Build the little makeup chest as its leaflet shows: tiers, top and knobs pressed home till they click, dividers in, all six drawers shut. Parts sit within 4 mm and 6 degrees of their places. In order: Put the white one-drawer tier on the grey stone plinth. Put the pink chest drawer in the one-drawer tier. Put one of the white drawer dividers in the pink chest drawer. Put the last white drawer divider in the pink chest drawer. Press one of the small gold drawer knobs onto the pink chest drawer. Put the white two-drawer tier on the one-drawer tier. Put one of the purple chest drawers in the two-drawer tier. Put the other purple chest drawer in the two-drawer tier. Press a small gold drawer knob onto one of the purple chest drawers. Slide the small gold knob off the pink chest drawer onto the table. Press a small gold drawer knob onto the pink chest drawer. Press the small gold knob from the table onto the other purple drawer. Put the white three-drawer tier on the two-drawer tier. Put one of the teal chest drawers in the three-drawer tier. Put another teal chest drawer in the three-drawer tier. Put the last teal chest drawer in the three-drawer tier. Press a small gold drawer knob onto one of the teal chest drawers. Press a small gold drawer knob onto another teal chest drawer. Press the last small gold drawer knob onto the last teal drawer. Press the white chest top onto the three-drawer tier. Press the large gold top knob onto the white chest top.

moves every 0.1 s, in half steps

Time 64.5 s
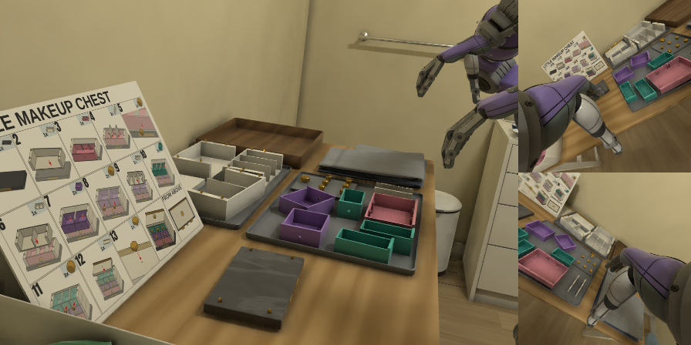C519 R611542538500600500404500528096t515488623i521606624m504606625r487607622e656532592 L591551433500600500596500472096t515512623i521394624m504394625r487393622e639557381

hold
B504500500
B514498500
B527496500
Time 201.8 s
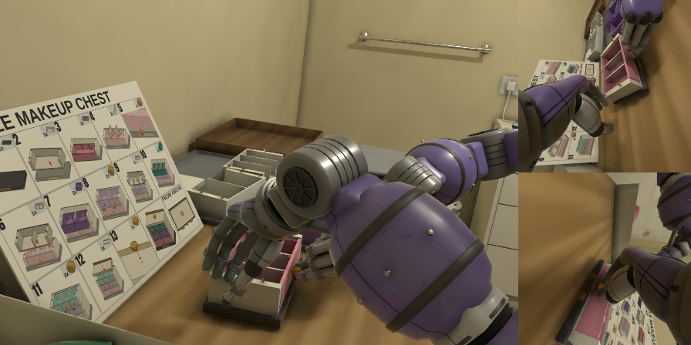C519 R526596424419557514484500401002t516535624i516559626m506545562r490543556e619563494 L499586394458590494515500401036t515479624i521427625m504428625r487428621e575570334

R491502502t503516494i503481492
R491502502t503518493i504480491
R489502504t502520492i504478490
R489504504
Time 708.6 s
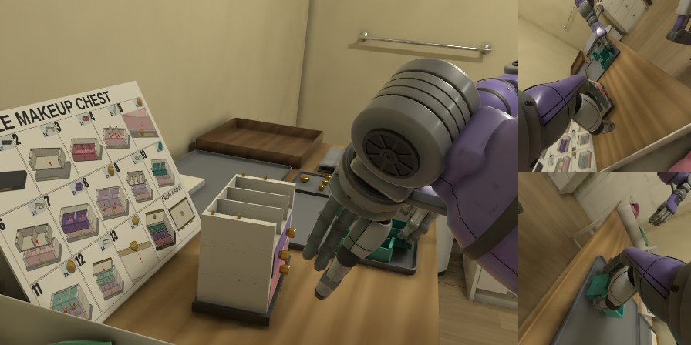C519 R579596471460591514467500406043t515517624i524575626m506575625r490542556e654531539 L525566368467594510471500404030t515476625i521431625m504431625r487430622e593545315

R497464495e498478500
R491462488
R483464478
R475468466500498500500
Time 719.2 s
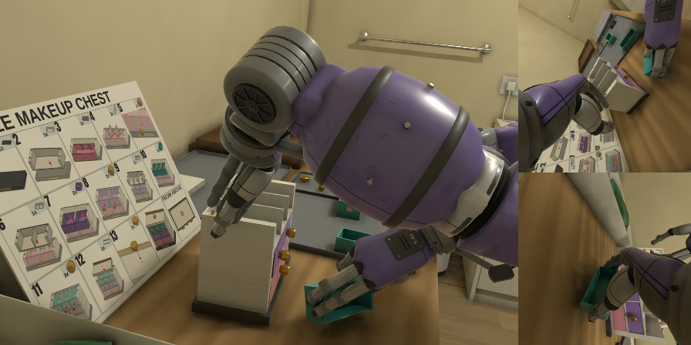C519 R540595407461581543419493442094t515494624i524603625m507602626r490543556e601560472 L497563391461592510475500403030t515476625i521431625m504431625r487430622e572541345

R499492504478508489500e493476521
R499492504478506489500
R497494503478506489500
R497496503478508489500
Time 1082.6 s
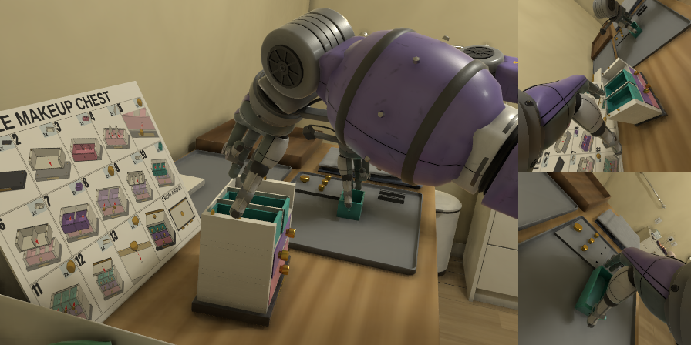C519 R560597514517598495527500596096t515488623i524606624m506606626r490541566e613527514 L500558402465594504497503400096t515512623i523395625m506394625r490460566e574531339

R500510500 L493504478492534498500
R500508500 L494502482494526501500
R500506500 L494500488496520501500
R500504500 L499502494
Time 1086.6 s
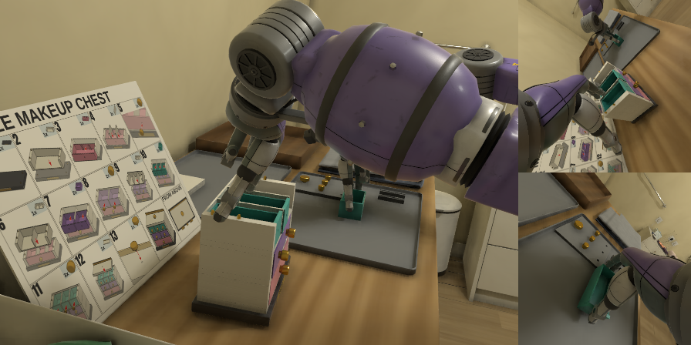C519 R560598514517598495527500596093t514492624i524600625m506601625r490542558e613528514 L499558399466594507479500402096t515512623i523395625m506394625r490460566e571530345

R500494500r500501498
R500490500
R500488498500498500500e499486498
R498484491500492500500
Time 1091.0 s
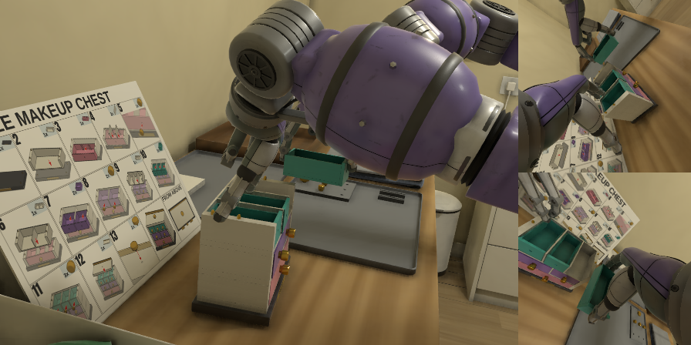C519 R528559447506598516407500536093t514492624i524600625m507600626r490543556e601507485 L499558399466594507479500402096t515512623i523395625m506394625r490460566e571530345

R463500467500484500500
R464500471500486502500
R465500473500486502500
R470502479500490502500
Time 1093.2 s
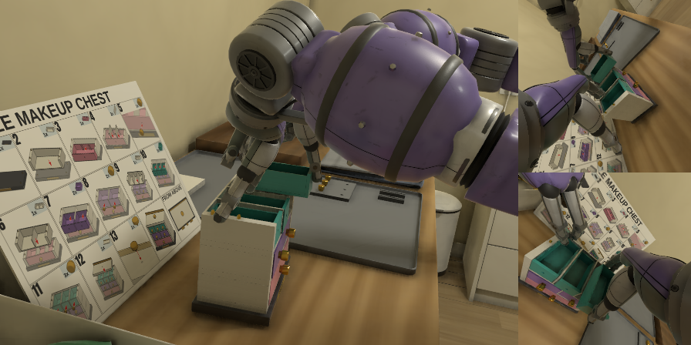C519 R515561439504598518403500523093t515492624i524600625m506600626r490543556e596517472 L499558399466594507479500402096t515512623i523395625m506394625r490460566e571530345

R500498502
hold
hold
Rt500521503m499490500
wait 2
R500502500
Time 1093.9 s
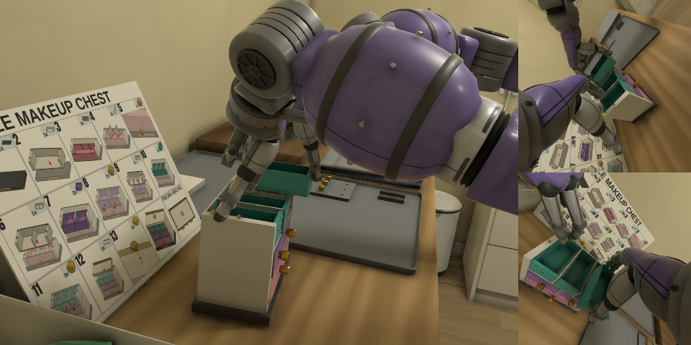C519 R515561439504598518403500523093t515492624i524600625m506600626r490543556e596517473 L499558399466594507479500402096t515512623i523395625m506394625r490460566e571530345

hold
R500502500t499521503m500490500
R502502500
R502504500
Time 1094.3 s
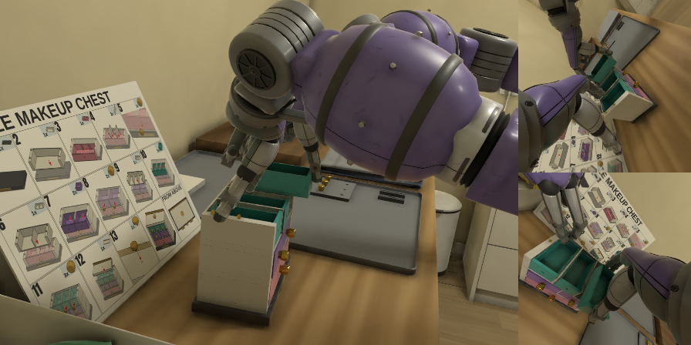C519 R515562439504598518403500523093t514492624i524600625m506600626r490543556e596517473 L499558399466594507479500402096t515512623i523395625m506394625r490460566e571530345

R500504500
hold
R500502500
hold
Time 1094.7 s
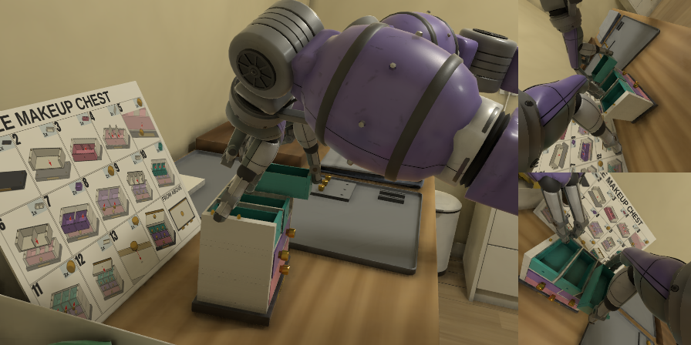C519 R515563440504598518403500523093t514492624i524600625m506600626r490543556e596518473 L499558399466594507479500402096t515512623i523395625m506394625r490460566e571530345

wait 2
R500502500
R500506500
R500508500
R500506500
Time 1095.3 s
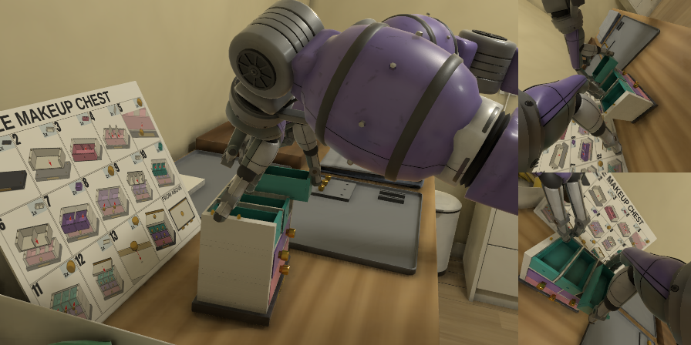C519 R515564439504598518403500523093t514492624i524600625m506600626r490543556e596518473 L499558399466594507479500402096t515512623i523395625m506394625r490460566e571530345

hold
hold
hold
R500504500
R498510500
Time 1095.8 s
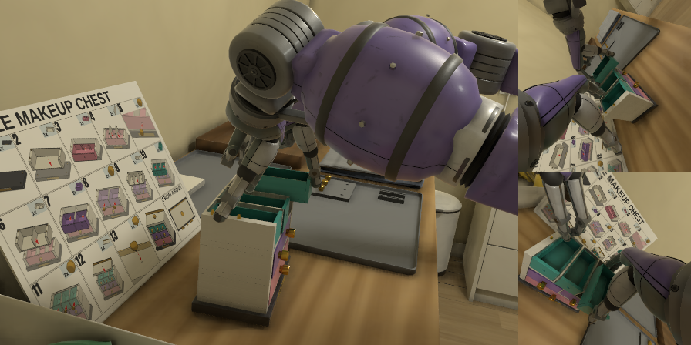C519 R515564439504598518403500523093t514492624i524600625m506600626r490543556e596518473 L499558399466594507479500402096t515512623i523395625m506394625r490460566e571530345

R500512500
R500510498
R500510500
R500510500
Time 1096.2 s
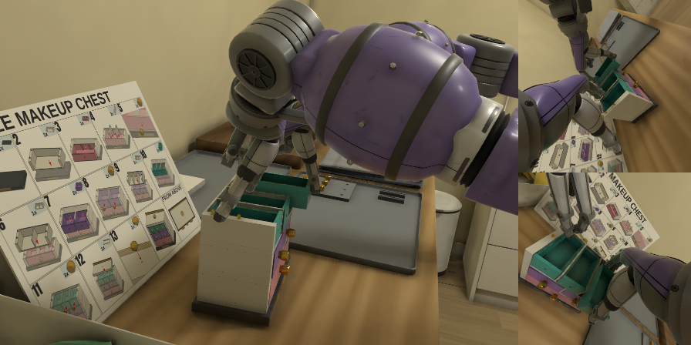C519 R515567439504598518403499523093t514492624i524600625m506600626r490543556e596520473 L499558399466594507479500402096t515512623i523395625m506394625r490460566e571530345

R500510500
R500512500
R500512500
R500510500
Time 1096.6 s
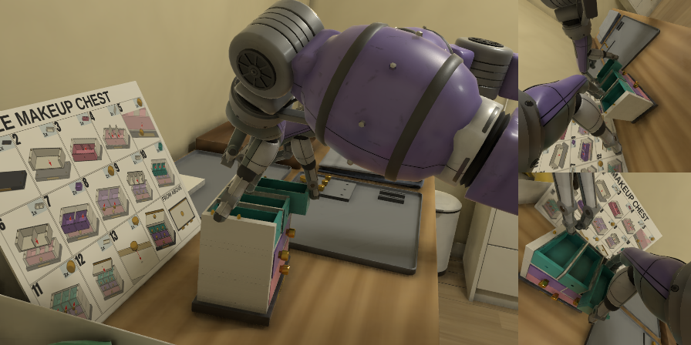C519 R515569439504598518403500523093t514492624i524600625m506600626r490543556e595521473 L499558399466594507479500402096t515512623i523395625m506394625r490460566e571530345

R498508500
R498510500
hold
Rt501520503i499487502
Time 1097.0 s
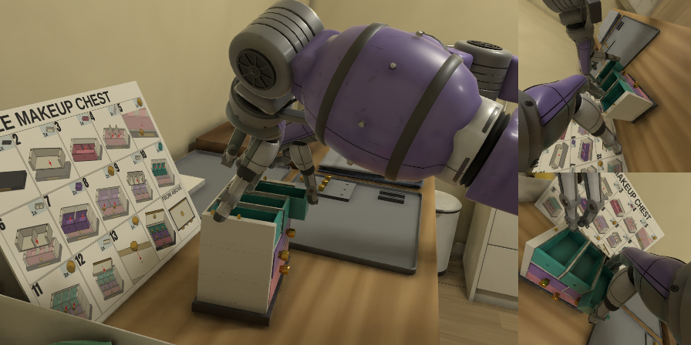C519 R514571439504598518403500523093t514492624i524600625m506600626r490543556e595522473 L499558399466594507479500402096t515512623i523395625m506394625r490460566e571530345

hold
hold
R500502500
R500504500
R500506500
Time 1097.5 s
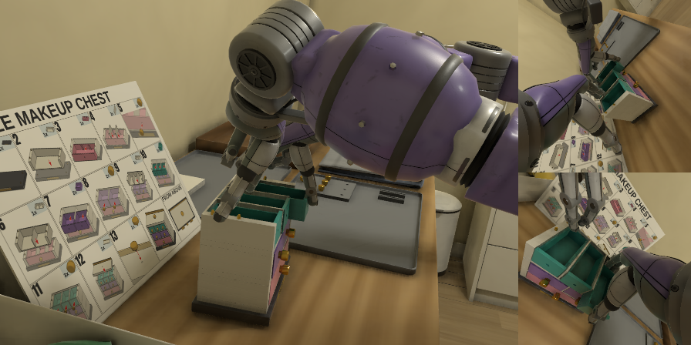C519 R514572439504598518403500523093t514492624i524600625m506600626r490543556e595522473 L499558399466594507479500402096t515512623i523395625m506394625r490460566e571530345

R500506500
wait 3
Rt500510502i500494501m500495500
Rt501500500i500499500m500499500
Rt500499500i500501500m500501500
Rt500499500i500502500m500502500
Rt500499500m500502500
Ri500501500m500503500
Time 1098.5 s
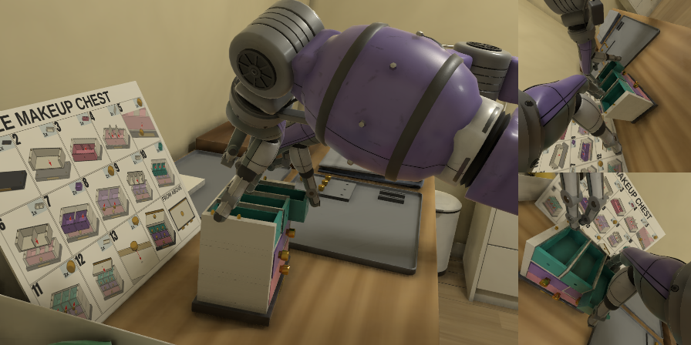C519 R514572439504598518403500523096t514488623i524603625m506602626r490543556e595523473 L499558399466594507479500402096t515512623i523395625m506394625r490460566e571530345

Rt501499500i500503500m500503500r500498504
Ri500503499m500503500r500497506
Rr500497507
Rr500499506
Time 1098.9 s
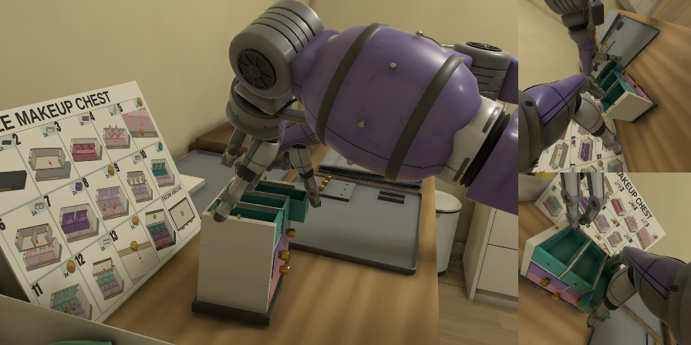C519 R514572439504598518403500523096t515487623i524606624m506606626r490540562e595523473 L499558399466594507479500402096t515512623i523395625m506394625r490460566e571530345

Rt500501500r500500504
hold
Rr500500501
Rr500500501
hold
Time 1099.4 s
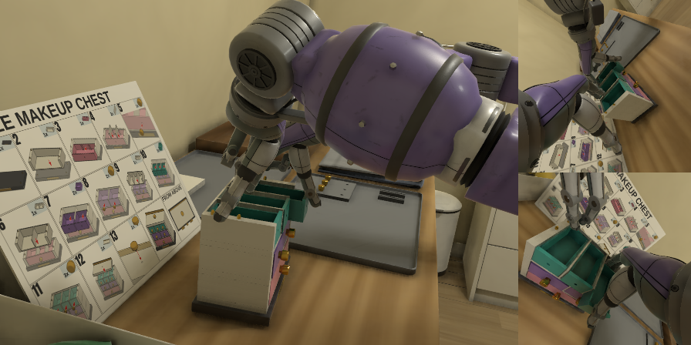C519 R514572439504598518403500523096t515487622i524606624m506606626r490540566e595523473 L499558399466594507479500402096t515512623i523395625m506394625r490460566e571530345

Rt500501501
hold
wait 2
R502498500503498505500
R504494499504498511500
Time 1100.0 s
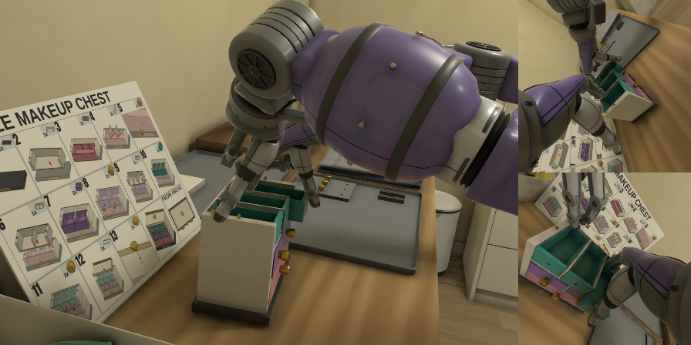C519 R515572439501598520403497522096t515488623i524606624m506606626r490540566e595523474 L499558399466594507479500402096t515512623i523395625m506394625r490460566e571530345

R505490497503496515500e503508523
R503488497504496519500
R503490497505496522500
R502490499506496520500
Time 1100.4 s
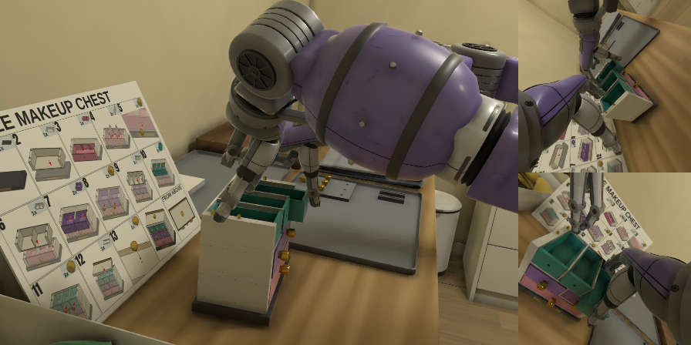C519 R515570439487596523403482519096t515488623i524606624m506606626r490540566e596524479 L499559399466594507479500402096t515512623i523395625m506394625r490460566e571530345

R500490498504496517500
R498492500503498513500
R494496501501498506500
R487498503
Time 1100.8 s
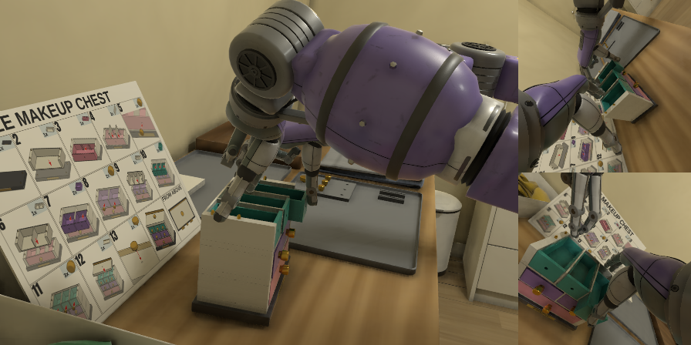C519 R514568439479595524405474517096t515488623i524606624m506606626r490540566e597523481 L499558399466594507479500402096t515512623i523395625m506394625r490460566e571530345

R485500505
R485500503
R485500503
R487500503
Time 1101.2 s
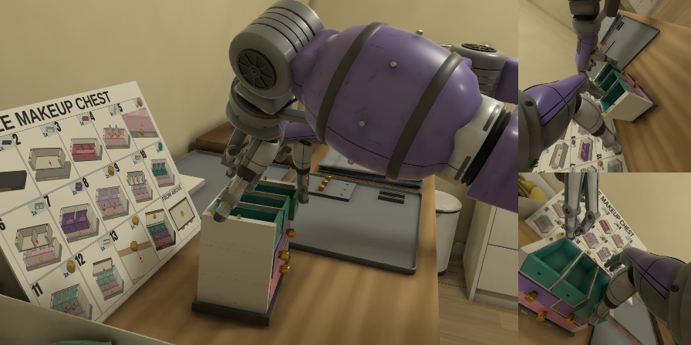C519 R510568440479595524405475517096t515488623i524606624m506606626r490540566e596524480 L499558399466594507479500402096t515512623i523395625m506394625r490460566e571530345

R487502503
R485502503
R487500501
R492500500
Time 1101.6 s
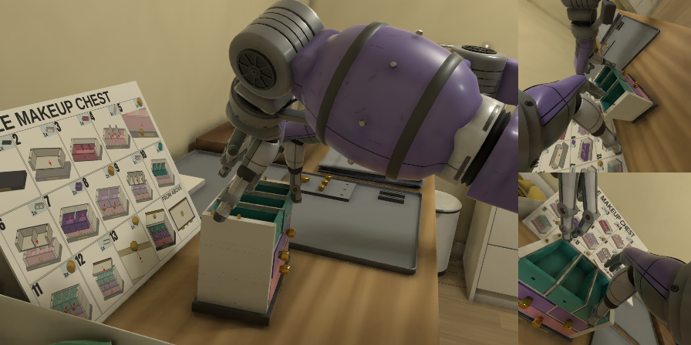C519 R508568440479595524405475517096t515487623i524606624m506606626r490540566e596525478 L499558399466594507479500402096t515512623i523395625m506394625r490460566e571530345

R496500501
hold
hold
Rt501502501
hold
hold
Rt501503501
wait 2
R502496500t500503501
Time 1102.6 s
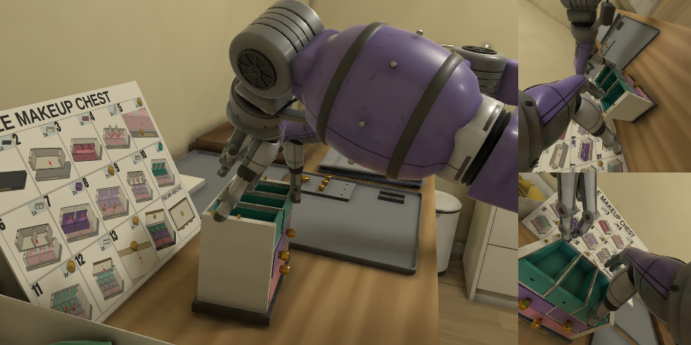C519 R507568440479595524405475517096t516487623i524606624m506606626r490540566e596525477 L499558399466594507479500402096t515512623i523395625m506394625r490460566e571530345

R504492501
R508486500t500503501
R510484500
R513484507498500501500t499500500
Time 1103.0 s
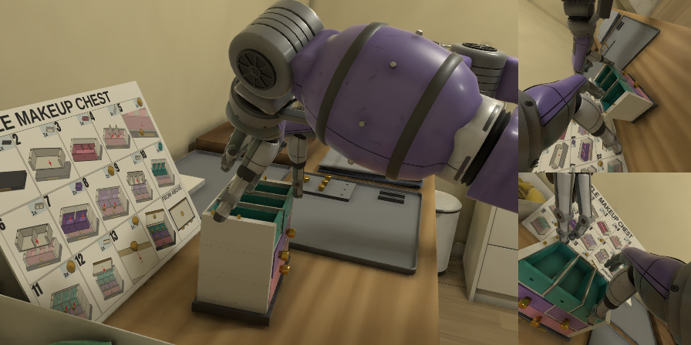C519 R509565440479595524405474517096t516490624i524606624m506606626r490540566e596523479 L499558399466594507479500402096t515512623i523395625m506394625r490460566e571530345

R516484518494500501500t500498500
R519484531490502498500
R521486536488502497500e517488551
R519490533490500498500
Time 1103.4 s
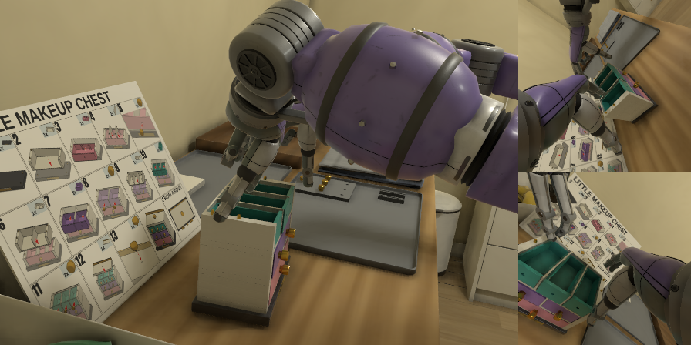C519 R513562445479596518405476519096t516488623i524606624m506606626r490540566e599522488 L499558399466594507479500402096t515512623i523395625m506394625r490460566e571530345

R515494524492500498500
R507498512
R501500504
hold
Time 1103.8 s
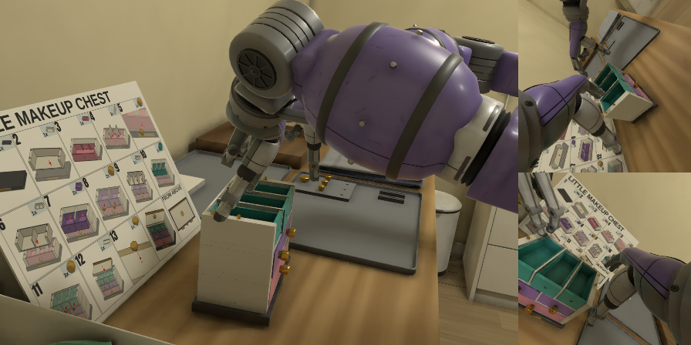C519 R515561449480597515405477520096t516488623i524606624m506606626r490540566e600521492 L499558399466594507479500402096t515512623i523395625m506394625r490460566e571530345

hold
hold
Ri498500501m499494500
Ri495500501m498470495
Ri493500500m499446474
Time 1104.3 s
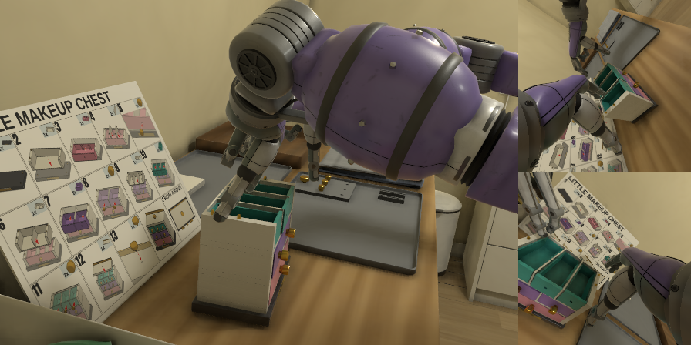C519 R515561449480597515405477520096t516488623i522607624m505595625r490540566e600521492 L499558399466594507479500402096t515512623i523395625m506394625r490460566e571530345

Ri493499500m500449456
Ri498499500m500471460
Ri498500500m501491475
Ri499500500m501498493
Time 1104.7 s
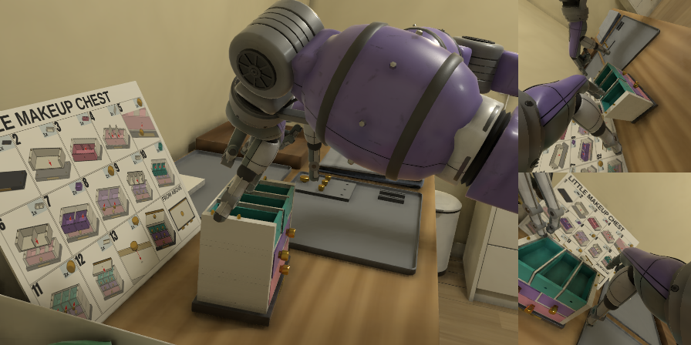C519 R515561449480597515405477520071t516488623i517605624m506544579r490540566e600521492 L499558399466594507479500402096t515512623i523395625m506394625r490460566e571530345

Rm500499495
Ri499500500m500500497
Lr500500501
Li499499500m499500500r500502513
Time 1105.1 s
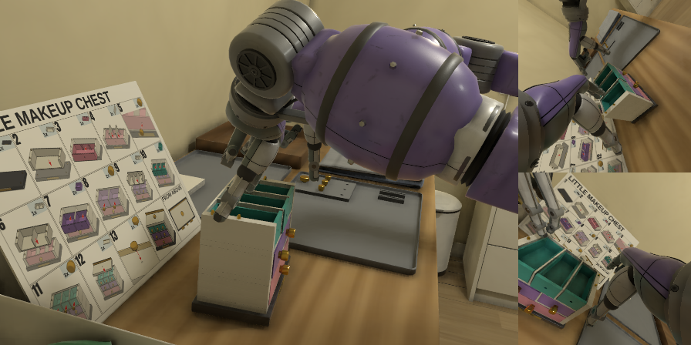C519 R515561449480597515405477520071t516488623i515605624m506544574r490540566e600521492 L499558399466594507479500402096t515512623i523395625m506394625r490460566e571530345

Li498499499m498500500r499493537
Lr497456553
Li499499500r498439541
Lr499448516
